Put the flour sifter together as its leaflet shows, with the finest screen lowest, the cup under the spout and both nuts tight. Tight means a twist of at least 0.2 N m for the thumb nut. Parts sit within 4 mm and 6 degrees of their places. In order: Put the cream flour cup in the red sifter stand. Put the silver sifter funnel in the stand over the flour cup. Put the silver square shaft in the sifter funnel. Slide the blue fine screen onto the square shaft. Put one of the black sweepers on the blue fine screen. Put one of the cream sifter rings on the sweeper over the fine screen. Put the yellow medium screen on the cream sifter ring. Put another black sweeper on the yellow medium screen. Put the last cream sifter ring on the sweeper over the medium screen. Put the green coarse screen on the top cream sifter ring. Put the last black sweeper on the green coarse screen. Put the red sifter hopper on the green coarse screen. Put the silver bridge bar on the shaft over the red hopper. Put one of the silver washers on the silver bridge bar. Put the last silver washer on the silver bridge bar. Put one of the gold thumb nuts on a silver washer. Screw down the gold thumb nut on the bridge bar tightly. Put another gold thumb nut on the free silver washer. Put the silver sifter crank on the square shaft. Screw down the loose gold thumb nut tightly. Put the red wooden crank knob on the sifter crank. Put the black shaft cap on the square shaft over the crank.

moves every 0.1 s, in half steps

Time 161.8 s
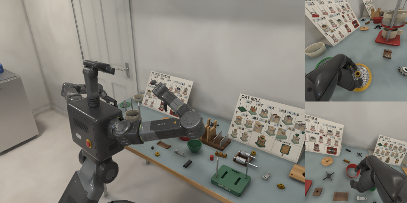C527 R515685577484594529587499550018t515524624i515570626m506543574r490540566l479539559e535652479 L405746686504588454400500492019t516476624i515429625m506456574r490460566l479461560e341676649

Lt499495500
Li500504500
Lt499496500i500504500
Lt499496500i500504500
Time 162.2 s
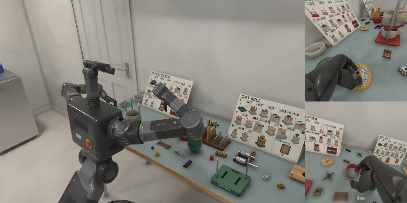C527 R515685577484594529587499550018t515524624i515570626m506543574r490540566l479539559e535652479 L404746686504588454400500492012t517472625i515433625m506456574r490460566l479461560e341676649

Lt499495500i500499500
hold
Lt498495500
Lt498495500
